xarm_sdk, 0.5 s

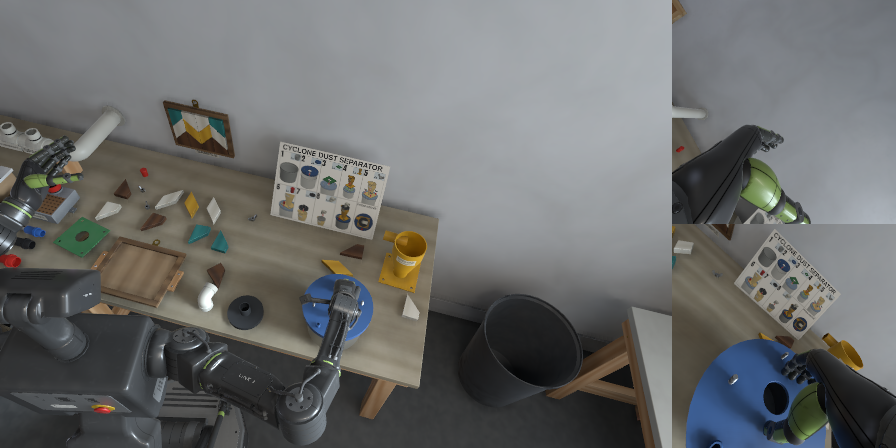R 278 -582 172, 2 -1 -100, 99 -15 2, 69, tips 15 5 124, 21 88 126, 4 89 125, -12 89 122, -28 91 109. L 375 55 628, 52 -84 15, -84 -54 -7, 96, tips 15 12 123, 21 -106 124, 4 -106 125, -13 -107 122, -28 -104 102. Base. Camera -286 -496 1314, 60 -5 -80, 1 -100 7
right.set_servo_cartesian([277.5, -582.4, 171.9, 178.6, 0.2, 81.1])
right.set_gripper_position(607)
right.move_thumb(15.2, 4.8, 123.9)
right.move_index(20.9, 88.0, 125.7)
right.move_middle(4.1, 88.7, 125.4)
right.move_ring(-12.4, 89.2, 121.7)
right.move_little(-27.6, 90.5, 108.6)
left.set_servo_cartesian([374.7, 55.4, 627.9, -25.8, -80.4, 148.1])
left.set_gripper_position(850)
left.move_thumb(15.0, 12.0, 123.1)
left.move_index(21.1, -105.6, 124.2)
left.move_middle(4.0, -106.2, 125.3)
left.move_ring(-12.6, -106.9, 121.5)
left.move_little(-28.1, -104.4, 102.2)
base.move(0.0, 0.0, 0.0)

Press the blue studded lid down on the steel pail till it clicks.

right.set_servo_cartesian([276.7, -581.7, 159.4, 178.8, 0.2, 81.1])
right.set_gripper_position(603)
right.move_thumb(15.3, 5.2, 124.0)
right.move_index(20.9, 88.2, 125.7)
right.move_middle(4.1, 89.1, 125.4)
right.move_ring(-12.5, 89.3, 121.7)
right.move_little(-27.5, 91.2, 108.4)
left.set_servo_cartesian([373.9, 57.2, 628.1, -26.2, -80.4, 148.5])
base.move(-0.3, 0.0, 0.0)
